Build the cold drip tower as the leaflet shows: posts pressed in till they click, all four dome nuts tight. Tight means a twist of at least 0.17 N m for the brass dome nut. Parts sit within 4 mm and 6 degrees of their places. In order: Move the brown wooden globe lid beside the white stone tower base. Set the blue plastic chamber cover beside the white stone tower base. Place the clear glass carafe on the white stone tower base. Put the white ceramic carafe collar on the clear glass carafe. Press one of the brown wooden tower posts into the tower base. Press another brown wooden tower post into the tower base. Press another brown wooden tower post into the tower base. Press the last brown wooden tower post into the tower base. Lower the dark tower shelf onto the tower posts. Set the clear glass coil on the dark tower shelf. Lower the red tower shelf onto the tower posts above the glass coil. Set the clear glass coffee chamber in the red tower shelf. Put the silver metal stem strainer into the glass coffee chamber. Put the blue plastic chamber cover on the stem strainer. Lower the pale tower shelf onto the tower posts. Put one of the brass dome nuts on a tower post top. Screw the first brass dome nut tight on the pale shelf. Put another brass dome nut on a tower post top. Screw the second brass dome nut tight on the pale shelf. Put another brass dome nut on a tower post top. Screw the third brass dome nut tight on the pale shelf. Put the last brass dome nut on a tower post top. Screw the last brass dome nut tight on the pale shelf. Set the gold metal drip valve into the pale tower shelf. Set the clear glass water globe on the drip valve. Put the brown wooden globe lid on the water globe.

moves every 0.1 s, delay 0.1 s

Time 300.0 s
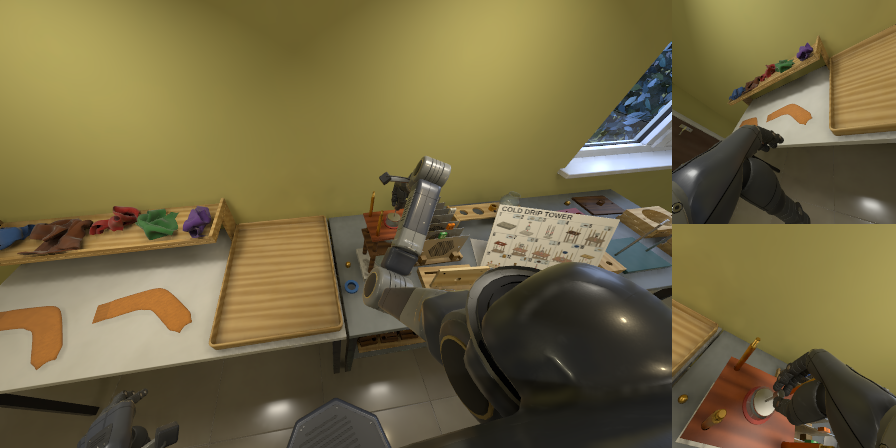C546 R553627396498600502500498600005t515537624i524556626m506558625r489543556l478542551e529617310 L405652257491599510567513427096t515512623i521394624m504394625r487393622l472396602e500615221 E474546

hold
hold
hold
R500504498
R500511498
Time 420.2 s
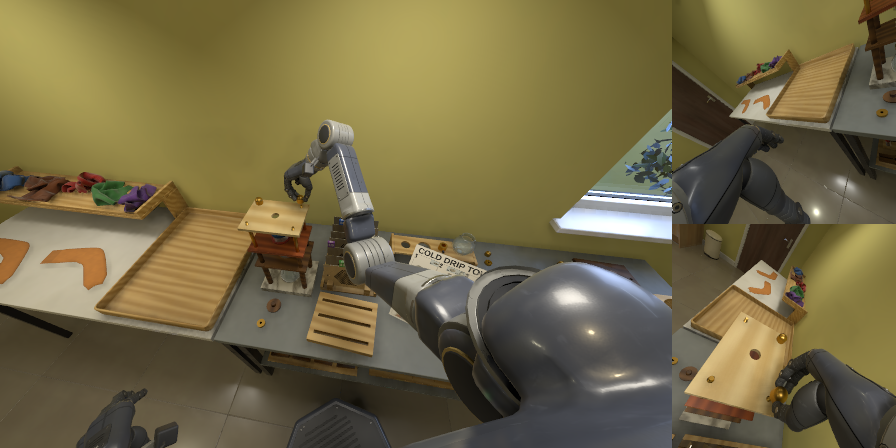C546 R472612388500600501407500536017t514530624i524562625m505561625r490543556l478542551e518602320 L405651257491599510567513427096t515512623i521394624m504394625r487393622l472396602e500615221 E474546

R500507498
R500507499
R500506499
R501504499
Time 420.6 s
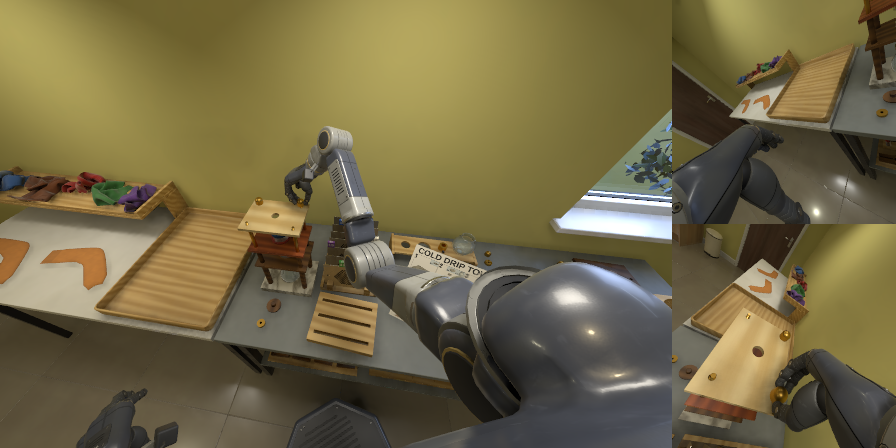C546 R472615388500600501407500536017t514530624i524562625m505561625r490543556l478542551e518604319 L405651257491599510567513427096t515512623i521394624m504394625r487393622l472396602e500615221 E474546

R500503498
hold
R500499499
hold
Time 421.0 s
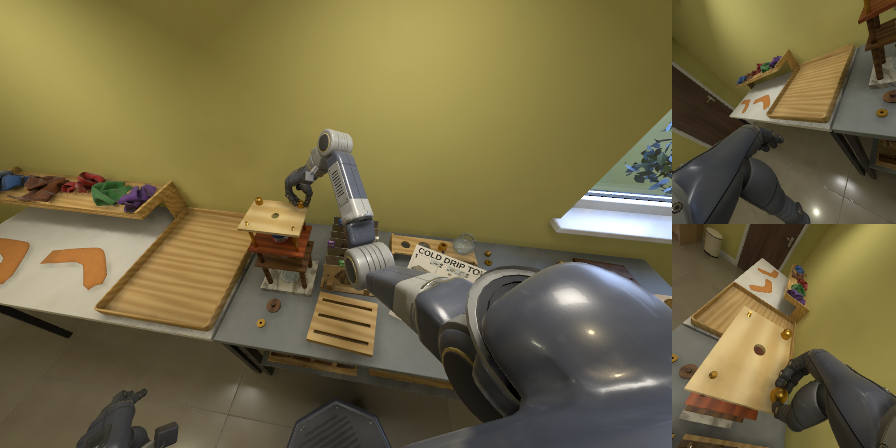C546 R472616388501600501407500536017t514530624i524562625m505561625r490543556l478542551e519604319 L405651257491599510567513427096t515512623i521394624m504394625r487393622l472396602e500615221 E474546

hold
R500500498
R500502498
hold
hold
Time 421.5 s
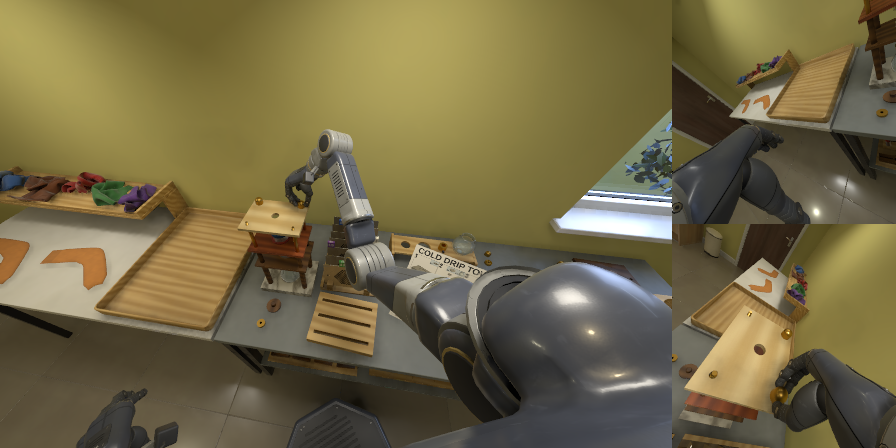C546 R472617388500600501407500536017t514530624i524562625m505561625r490543556l478542551e519605319 L405651257491599510567513427096t515512623i521394624m504394625r487393622l472396602e500615221 E474546

R500500498500521500500
R499500498500542500500
R499500498500549500500
R499500499500550500500t503516496i499494499
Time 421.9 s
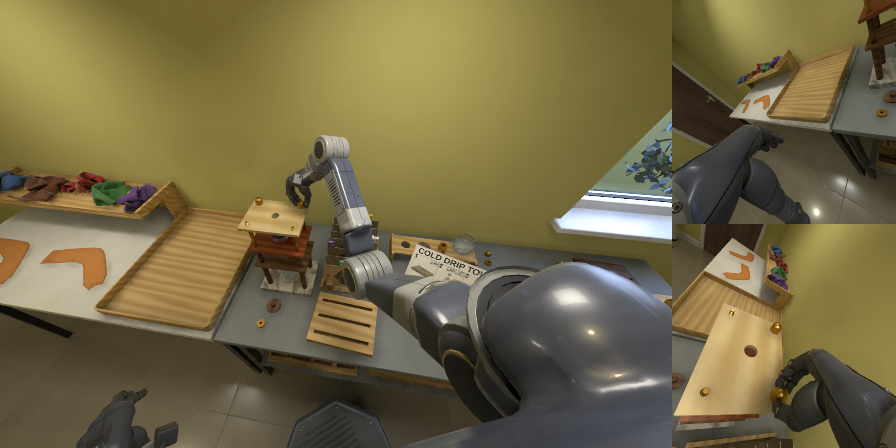C546 R472617388501600500428500570016t513531624i524562624m505561625r490543556l478542551e516610313 L405651257491599510567513427096t515512623i521394624m504394625r487393622l472396602e500615221 E474546

R499500499500551500500
R499500499500551499500
R499500499500550499500
R499500499500550499500
